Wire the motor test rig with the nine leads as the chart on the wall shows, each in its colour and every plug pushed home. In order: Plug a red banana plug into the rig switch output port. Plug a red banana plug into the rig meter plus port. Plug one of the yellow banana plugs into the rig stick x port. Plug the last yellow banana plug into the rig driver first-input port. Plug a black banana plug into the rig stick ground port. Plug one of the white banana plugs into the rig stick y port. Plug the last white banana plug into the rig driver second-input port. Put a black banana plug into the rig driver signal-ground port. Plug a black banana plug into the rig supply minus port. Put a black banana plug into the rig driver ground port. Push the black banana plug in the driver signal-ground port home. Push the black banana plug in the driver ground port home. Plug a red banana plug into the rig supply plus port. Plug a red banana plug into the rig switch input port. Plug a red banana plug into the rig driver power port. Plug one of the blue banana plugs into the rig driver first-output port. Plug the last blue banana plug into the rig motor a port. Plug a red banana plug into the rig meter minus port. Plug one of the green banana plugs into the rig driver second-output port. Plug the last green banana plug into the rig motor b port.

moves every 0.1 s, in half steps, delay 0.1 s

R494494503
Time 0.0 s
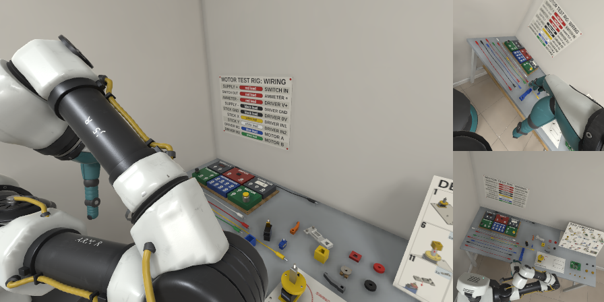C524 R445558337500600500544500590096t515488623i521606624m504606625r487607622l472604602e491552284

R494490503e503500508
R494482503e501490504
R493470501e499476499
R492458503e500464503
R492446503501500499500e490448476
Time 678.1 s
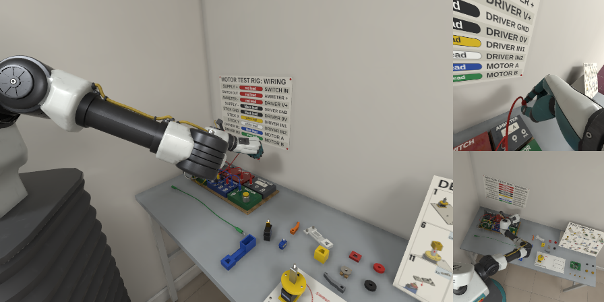C524 R525599454536583543593467487000t515535624i517555626m507544564r490543557l478542552e481549358

R494574492527494530500
R494572492525494527500
R497572492522496526500
R496566495514498522500
R495550496506498515500
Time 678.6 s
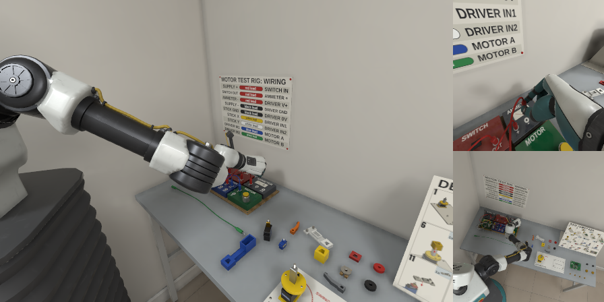C524 R525617454514577562599493486001t515535624i517555626m507545563r490543556l478542551e478555353

R493530498
R496512498t501507498i500492497
R497500500500500500500t501505499i500494498m500499502r499500501l501499502
Rm500499503r500499502
R497496500m500499503r500499503l501499503
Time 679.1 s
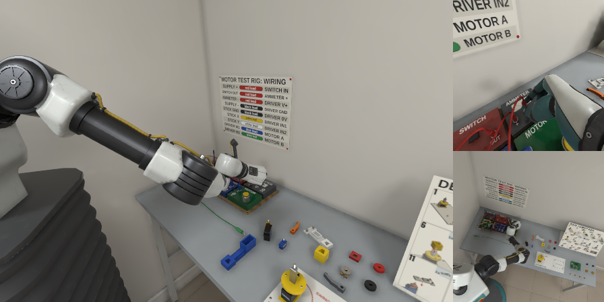C524 R524625454509576565599500487001t515534625i516555626m507544564r490542557l479541552e474560353

Rm500500502l500499502
hold
hold
R500504500
R502510499502500499500
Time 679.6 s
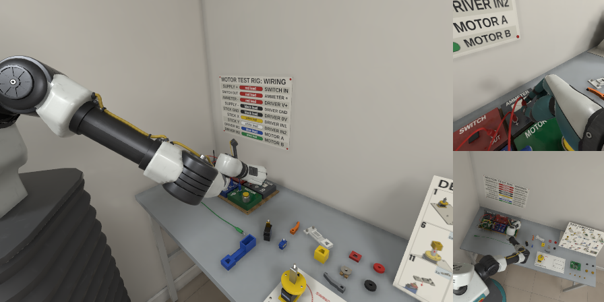C524 R524625454509576565599500487001t515534625i516555626m507544567r490542560l478540554e474560353

R499512498
R497508500
R497506500
R498504501
R497504500
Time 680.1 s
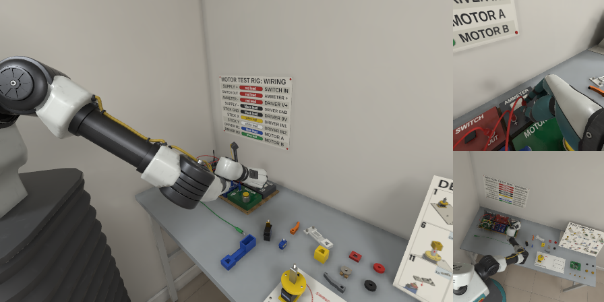C524 R524628453509575565599500487001t515534625i516555626m507544567r490542560l478540554e472563354

R497504500
R497502500
hold
hold
R497500500
R497504500t500507498m500500501
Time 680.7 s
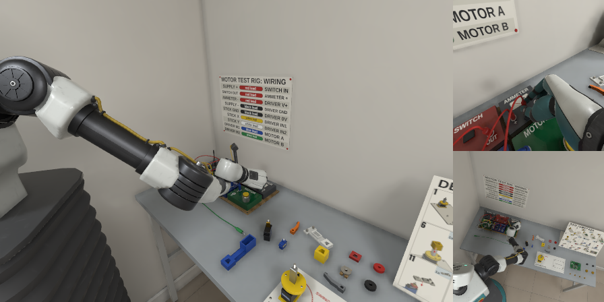C524 R524629453509575565599500487001t516534625i516555626m507544567r490542560l478540554e471564354

R497506500i501493498
R497506500t499509497i501492497m500500499l500500499
R498504501i502491497m500500498r500501498l500501499
R500506500t500510497i502490496m500500497l500501498
R500506500t500511497i502489496m500500497r500501498
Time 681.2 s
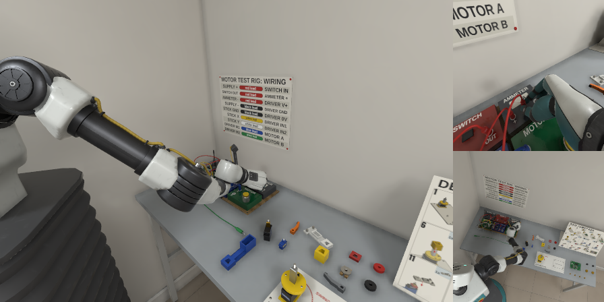C524 R524630453509575565599499487000t516535624i516555626m507544566r490542559l478540553e470565354

R497506500t500512496i502488495m500501498r500501498l500501498
R497506500t499512496m500501498
hold
Ri501488496
hold
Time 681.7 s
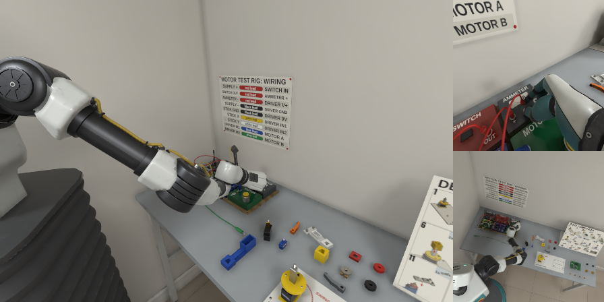C524 R524631453509575566599500487000t516535624i517554625m507545563r490543556l478542551e470566355

hold
R498498501t500506498i501494498
R498496501t501500500i501500500
Rt500498500i500502500
Rt500496500i500504500
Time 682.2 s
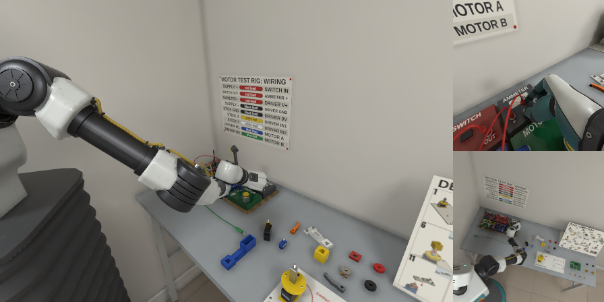C524 R524631453509575565599500487002t516534624i517555626m507545563r490543556l478542551e470565355

R496496505t500491500i499512499m500500502r500499502l500499501
R496496508t500491500m500497504r500500504l501498505
R496496505500500503500t499497500i499507500m500499505r500499504l500499503
R497496502m500498505l501499505
R498496501500500500500m499500506r500497504l501499504
